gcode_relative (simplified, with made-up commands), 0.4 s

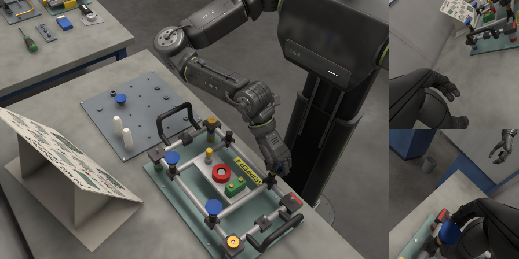R 347 74 157, -3 1 -100, 15 99 1, 28, tips 13 19 104, 20 60 105, 6 59 105, -8 35 51, -18 33 46. L 435 508 234, 0 0 -100, -64 77 0, 32, tips 12 -17 104, 20 -61 106, 5 -62 105, -8 -34 55, -18 -33 50. Base. Camera 891 315 943, -47 -46 -76, -71 70 1

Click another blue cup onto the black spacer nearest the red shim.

T1 G91 G1 X-0.6 Y0.0 Z-3.6 A0.2 B-0.3 C10.0 S13.0
